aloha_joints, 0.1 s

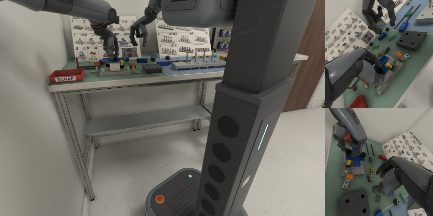R joints 93 60 -98 111 -116 43 -122, 508 -28 987, 0 0 -100, 88 47 0, 36, tips 17 20 124, 26 73 125, 6 73 125, -13 40 66. L joints 35 71 -56 129 51 -48 28, 494 130 942, -2 0 -100, -74 67 2, 9, tips 17 -30 123, 25 -67 125, 6 -44 74, -13 -40 66. Torso joints 710. Base. Camera -278 454 1104, 68 -55 -48, -63 -78 1
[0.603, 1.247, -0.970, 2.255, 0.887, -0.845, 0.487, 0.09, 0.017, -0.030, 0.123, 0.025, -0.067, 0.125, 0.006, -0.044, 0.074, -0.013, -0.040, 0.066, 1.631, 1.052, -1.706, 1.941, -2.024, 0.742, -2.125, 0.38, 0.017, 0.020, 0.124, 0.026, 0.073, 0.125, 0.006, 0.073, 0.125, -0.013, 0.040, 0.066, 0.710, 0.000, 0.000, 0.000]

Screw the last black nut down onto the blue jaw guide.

[0.574, 1.232, -0.964, 2.268, 0.773, -0.884, 0.613, 0.00, 0.019, -0.043, 0.120, 0.024, -0.053, 0.121, 0.006, -0.043, 0.071, -0.013, -0.040, 0.063, 1.631, 1.048, -1.705, 1.938, -2.024, 0.744, -2.125, 0.38, 0.017, 0.021, 0.124, 0.026, 0.073, 0.125, 0.006, 0.074, 0.125, -0.013, 0.040, 0.066, 0.710, 0.000, 0.000, 0.000]
